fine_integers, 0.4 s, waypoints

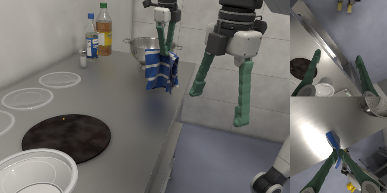R 461 -429 176, -13 -7 -99, -87 -46 15, 3. L 585 -27 184, 0 0 -100, 0 100 0, 124. Camera 949 300 421, -44 -78 -45, -88 47 7
46051,-42930,17555,25829,-15516,-1127,291,58543,-2742,18383,-5,31408,0,12400

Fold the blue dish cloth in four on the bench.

51060,-40345,14215,25398,-15274,-1629,0,58554,-2776,18364,-1,31408,3,12400
